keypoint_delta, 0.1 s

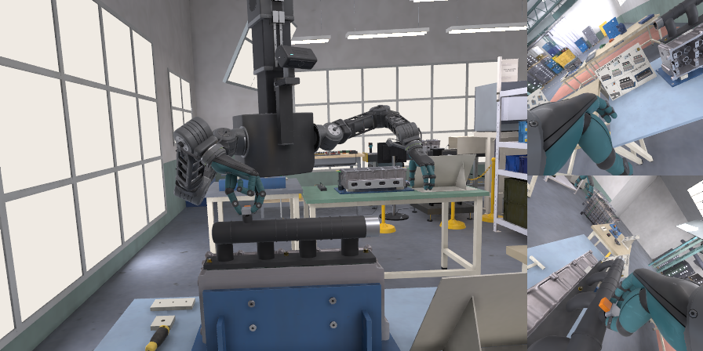R -50 188 871, 9 97 -24, 100 -10 -1, 18, tips 15 30 124, 23 63 125, 6 63 125, -10 43 55. L 580 235 1372, -1 100 0, -21 0 98, 80, tips 15 1 124, 23 -95 125, 6 -95 126, -10 -40 66. Base. Camera 583, -1 12 99, 100 5 0

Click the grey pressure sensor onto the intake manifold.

R500506500515499500485501500t501528489i498485495m500486494r500500500 L500500500501500495499500504t500500500i500500500m500500500r500500500 B500500500
